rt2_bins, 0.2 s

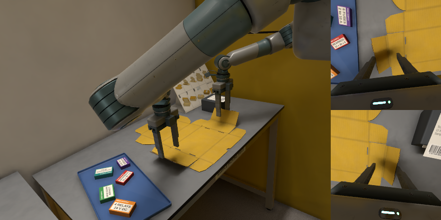R 571 -192 72, -1 4 -100, 12 -99 -4, 77. L 520 234 72, 1 -4 -100, 12 -99 4, 80. Base. Camera -135 725 584, 74 -56 -38, -64 -76 -12

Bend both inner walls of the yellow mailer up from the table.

0 148 123 131 129 129 128 115 152 138 132 127 128 128 121 128 128 128
